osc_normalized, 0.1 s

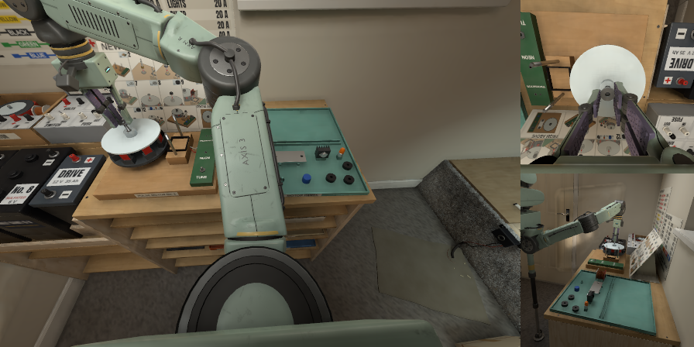R 681 350 171, 0 0 -100, -3 100 0, 21. Base. Head -3 52. Camera 231 -4 468, 62 -4 -78, -6 -100 0

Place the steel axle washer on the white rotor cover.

[0.004, 0.001, -0.014, 0.000, 0.000, 0.000, 0.80, 0.000, 0.000, 0.000, 0.000, 0.000]
